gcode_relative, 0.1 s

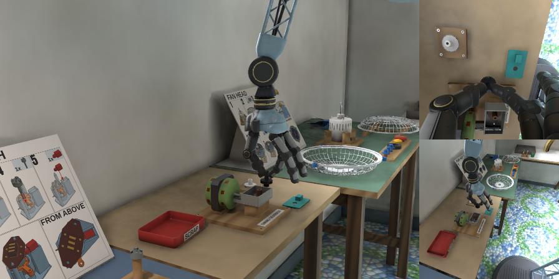R 534 -323 98, -4 0 -100, -100 -2 4, 6, tips 0 -17 175, 30 95 176, 0 13 178, -30 94 176. Camera -22 808 480, 54 -81 -23, -84 -55 -2

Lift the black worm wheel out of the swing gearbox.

G91 G1 X0.0 Y0.0 Z-6.2 A0.0 B0.0 C0.0 S0.0
